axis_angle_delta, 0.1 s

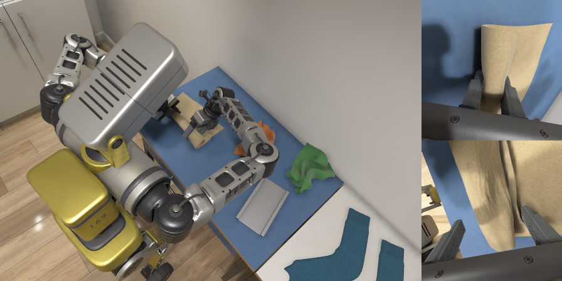R 391 22 842, -41 20 -89, 89 -13 -44, 85. L 408 147 825, 49 -12 -86, 86 -12 50, 24. Base. Camera -84 -361 1789, 45 28 -85, 67 -73 11

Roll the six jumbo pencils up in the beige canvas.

right position: -0.2 0.0 -0.3; rotation: -0.08 -1.00 -0.01 6.5; gripper: 8.8
left position: 0.0 0.0 0.0; rotation: -0.64 0.32 0.69 0.2; gripper: 2.2
base: 0.0 0.0 0.0
